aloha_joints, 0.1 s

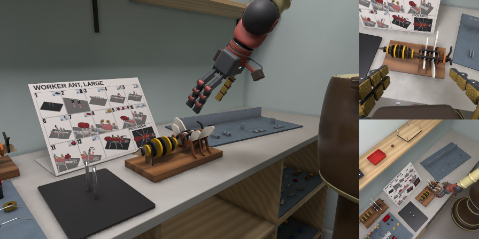R joints -79 -23 91 74 -61 31 99, 252 492 208, 51 25 -82, 52 -85 6, 132. Torso joints 351. Base. Camera -431 849 338, 90 -36 -23, -37 -93 0
[-1.380, -0.406, 1.583, 1.287, -1.069, 0.539, 1.725, 1.00, 0.351, 0.000, 0.000, 0.000]

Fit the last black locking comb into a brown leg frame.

[-1.415, -0.373, 1.609, 1.252, -1.137, 0.588, 1.929, 1.00, 0.353, 0.000, 0.000, 0.000]
